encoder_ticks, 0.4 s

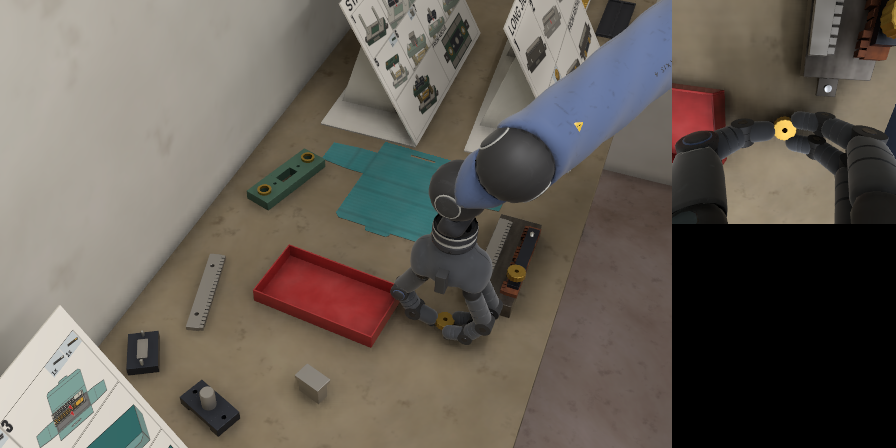R joints 145 23 -111 124 -63 43 -7, 527 -10 16, 0 0 -100, -94 -34 0, 14, tips 0 -22 159, 15 17 161, -15 13 160. Torso joints 235. Base. Camera 86 670 987, 50 -52 -69, -73 -69 -1
3700,2313,790,3461,1335,2534,1963,14,0,-22,159,15,17,161,-15,13,160,235,0,0,2048

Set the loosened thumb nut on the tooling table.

3697,2313,791,3465,1336,2530,1967,0,0,-14,155,15,7,156,-15,10,158,235,0,0,2048
